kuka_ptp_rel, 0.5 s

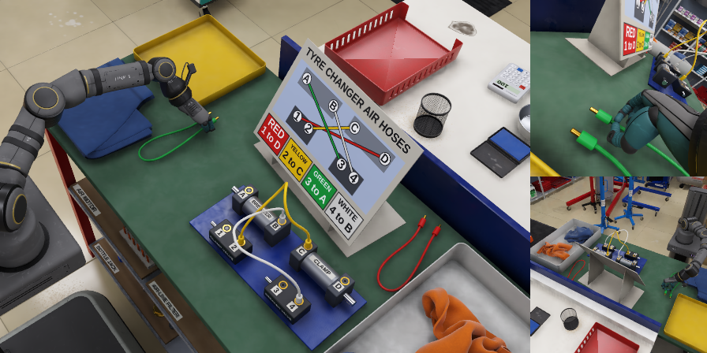R joints 135 -75 114 58 28 62 98, 639 47 14, 27 4 -96, 4 -100 -3, 0, tips 15 31 91, 16 44 93, 5 37 55. Torso joints 529. Base. Camera 0 -925 1315, 40 45 -80, 78 -63 4

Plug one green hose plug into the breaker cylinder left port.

PTP_REL {A1 0.84, A2 2.40, A3 -1.88, A4 -1.89, A5 -5.78, A6 4.73, A7 -13.85}
GRIP(0.4)
SET_middle({middle_x 0.0, middle_y 1.0, middle_z -0.5})
